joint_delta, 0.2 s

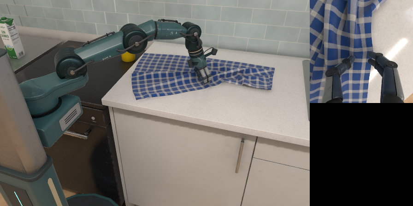R joints 28 20 69 33 -6 63 89, 510 -474 86, 10 -26 -96, -73 -68 11, 28, tips 0 -21 122, 10 21 123, -10 21 123. Torso joints 695. Camera -503 -665 699, 75 31 -58, 36 -93 -4

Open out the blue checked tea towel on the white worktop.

R501499512500499488501501t500500500i500500500m500500500
